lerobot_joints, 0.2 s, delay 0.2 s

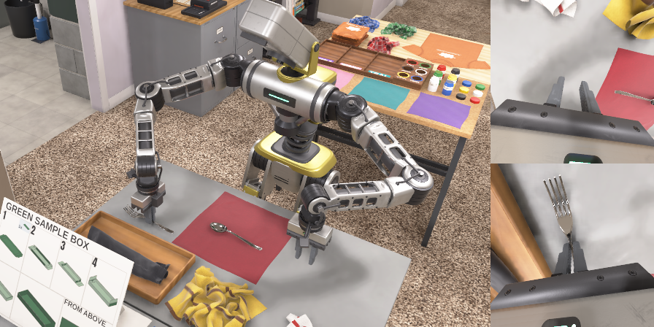R joints 76 37 -95 81 -100 75 -50, 501 -207 838, 0 -1 -100, -100 -9 0, 7. L joints 62 63 -66 108 78 -93 46, 416 305 927, 0 0 -100, 8 -100 0, 30. Torso joints 433. Base. Camera 1328 688 1952, -67 -44 -59, -58 81 5
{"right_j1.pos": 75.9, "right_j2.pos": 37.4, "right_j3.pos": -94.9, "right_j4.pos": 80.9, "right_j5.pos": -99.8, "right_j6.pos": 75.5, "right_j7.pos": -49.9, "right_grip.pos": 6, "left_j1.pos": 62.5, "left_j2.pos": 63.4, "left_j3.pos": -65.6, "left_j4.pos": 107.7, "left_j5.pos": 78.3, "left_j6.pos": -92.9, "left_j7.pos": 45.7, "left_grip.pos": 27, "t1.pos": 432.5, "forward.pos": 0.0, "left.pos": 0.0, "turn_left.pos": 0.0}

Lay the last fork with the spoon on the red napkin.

{"right_j1.pos": 79.8, "right_j2.pos": 38.5, "right_j3.pos": -93.3, "right_j4.pos": 86.8, "right_j5.pos": -98.1, "right_j6.pos": 80.4, "right_j7.pos": -45.9, "right_grip.pos": 0, "left_j1.pos": 62.5, "left_j2.pos": 63.4, "left_j3.pos": -65.6, "left_j4.pos": 107.7, "left_j5.pos": 78.3, "left_j6.pos": -92.9, "left_j7.pos": 45.7, "left_grip.pos": 27, "t1.pos": 432.5, "forward.pos": -0.2, "left.pos": 0.0, "turn_left.pos": 0.0}
